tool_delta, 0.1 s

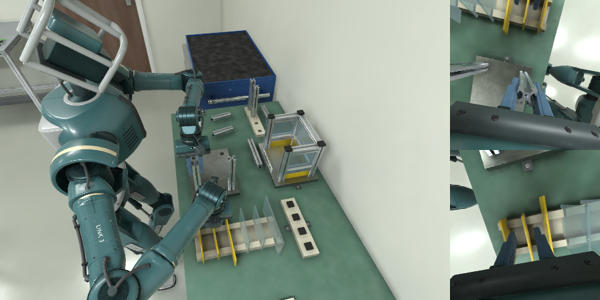R -38 760 392, -3 99 14, 98 0 20, 32. L -103 689 558, 5 97 -23, -98 0 -20, 25. Base. Camera 857, 0 73 69, 100 0 0

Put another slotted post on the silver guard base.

R500500500 L499500504500500500475 B500500500
